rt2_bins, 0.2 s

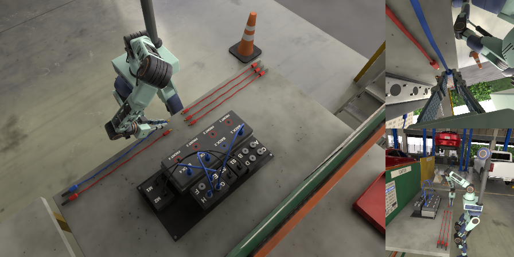R 261 -83 55, 0 77 -64, -100 0 0, 16. Base. Camera 881 -370 1161, -39 31 -87, 63 78 -1

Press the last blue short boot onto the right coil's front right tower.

0 131 126 154 121 127 134 241 128 128 128
